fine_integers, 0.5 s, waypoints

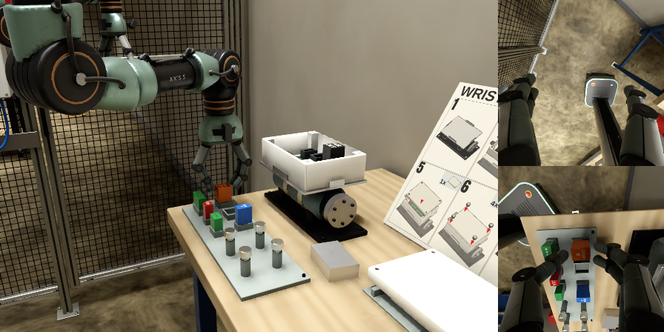R 394 -228 53, 1 -1 -100, 88 -48 1, 37, tips 0 -27 145, 12 27 147, -12 26 146. L 547 298 242, 0 0 -100, 0 -100 0, 126, tips 0 75 145, 12 -74 147, -12 -74 147. Base. Camera -212 -764 384, 74 57 -34, 61 -80 -1
39429,-22819,5317,26988,15926,31,3680,0,-2741,14536,1151,2696,14687,-1151,2603,14600,54657,29777,24210,31407,-2,11,12610,0,7514,14544,1152,-7410,14652,-1152,-7410,14652,0,0,0

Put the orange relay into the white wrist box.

39417,-22870,4157,26988,15920,47,3673,0,-2768,14542,1151,2687,14693,-1151,2627,14603,54668,29771,24207,31423,-3,26,12610,0,7516,14543,1152,-7410,14652,-1151,-7410,14652,-16,-4,-2
